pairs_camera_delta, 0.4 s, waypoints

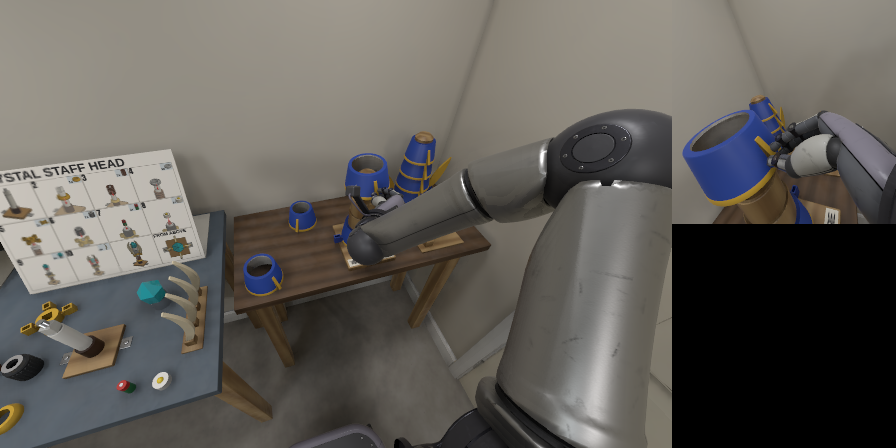R 101 -70 597, -25 -40 88, 96 -25 15, 1, tips 12 32 105, 20 45 105, 5 46 105, -9 36 47. Base. Head -15 46. Camera 628, 0 -69 -72

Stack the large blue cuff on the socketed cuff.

position x=+0 y=+60 z=+63 rotation rx=+1.1 ry=-0.5 rz=-0.5 grip=-1 thumb thumb_x=+5 thumb_y=+40 thumb_z=-26 index index_x=-5 index_y=-20 index_z=-10 middle middle_x=-2 middle_y=-23 middle_z=-16 ring ring_x=+0 ring_y=+0 ring_z=+1
